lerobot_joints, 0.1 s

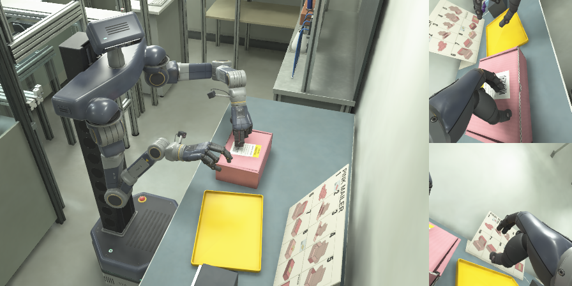R joints 38 7 -47 134 -13 -46 13, 503 -174 1011, 85 -1 -53, 53 0 85, 51, tips 15 14 124, 24 80 126, 6 80 125, -10 40 66, -21 39 60. L joints 30 85 -67 90 86 -80 -5, 495 44 950, -2 8 -100, -47 88 8, 48, tips 15 -13 124, 23 -77 125, 6 -76 125, -10 -40 66, -21 -39 60. Torso joints 465. Base. Camera 784 -1153 1954, -23 73 -64, 95 31 0
{"right_j1.pos": 38.1, "right_j2.pos": 7.3, "right_j3.pos": -46.8, "right_j4.pos": 134.1, "right_j5.pos": -13.2, "right_j6.pos": -45.7, "right_j7.pos": 13.4, "right_grip.pos": 54, "right_thumb_x.pos": 14.9, "right_thumb_y.pos": 13.5, "right_thumb_z.pos": 124.2, "right_index_x.pos": 23.9, "right_index_y.pos": 79.9, "right_index_z.pos": 125.6, "right_middle_x.pos": 6.4, "right_middle_y.pos": 80.1, "right_middle_z.pos": 125.1, "right_ring_x.pos": -9.9, "right_ring_y.pos": 40.4, "right_ring_z.pos": 65.9, "right_little_x.pos": -21.0, "right_little_y.pos": 38.7, "right_little_z.pos": 59.8, "left_j1.pos": 30.3, "left_j2.pos": 84.7, "left_j3.pos": -67.5, "left_j4.pos": 90.4, "left_j5.pos": 85.6, "left_j6.pos": -80.3, "left_j7.pos": -4.5, "left_grip.pos": 50, "left_thumb_x.pos": 15.2, "left_thumb_y.pos": -12.9, "left_thumb_z.pos": 124.3, "left_index_x.pos": 23.3, "left_index_y.pos": -76.6, "left_index_z.pos": 125.1, "left_middle_x.pos": 6.2, "left_middle_y.pos": -75.7, "left_middle_z.pos": 125.2, "left_ring_x.pos": -9.8, "left_ring_y.pos": -39.8, "left_ring_z.pos": 65.9, "left_little_x.pos": -20.9, "left_little_y.pos": -38.6, "left_little_z.pos": 59.9, "t1.pos": 465.1, "forward.pos": 0.0, "left.pos": 0.0, "turn_left.pos": 0.0}

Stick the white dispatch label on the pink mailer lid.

{"right_j1.pos": 39.6, "right_j2.pos": 7.7, "right_j3.pos": -45.8, "right_j4.pos": 133.7, "right_j5.pos": -9.7, "right_j6.pos": -45.2, "right_j7.pos": 11.4, "right_grip.pos": 54, "right_thumb_x.pos": 14.9, "right_thumb_y.pos": 13.5, "right_thumb_z.pos": 124.2, "right_index_x.pos": 23.8, "right_index_y.pos": 79.8, "right_index_z.pos": 125.6, "right_middle_x.pos": 6.3, "right_middle_y.pos": 80.0, "right_middle_z.pos": 125.1, "right_ring_x.pos": -9.9, "right_ring_y.pos": 40.4, "right_ring_z.pos": 66.0, "right_little_x.pos": -20.6, "right_little_y.pos": 38.7, "right_little_z.pos": 59.8, "left_j1.pos": 26.9, "left_j2.pos": 85.0, "left_j3.pos": -67.5, "left_j4.pos": 82.1, "left_j5.pos": 85.6, "left_j6.pos": -80.4, "left_j7.pos": -9.6, "left_grip.pos": 54, "left_thumb_x.pos": 15.2, "left_thumb_y.pos": -13.0, "left_thumb_z.pos": 124.3, "left_index_x.pos": 24.1, "left_index_y.pos": -80.7, "left_index_z.pos": 125.7, "left_middle_x.pos": 6.6, "left_middle_y.pos": -78.0, "left_middle_z.pos": 125.9, "left_ring_x.pos": -9.8, "left_ring_y.pos": -40.0, "left_ring_z.pos": 66.3, "left_little_x.pos": -20.6, "left_little_y.pos": -38.5, "left_little_z.pos": 60.0, "t1.pos": 465.0, "forward.pos": -0.2, "left.pos": 0.0, "turn_left.pos": 0.0}
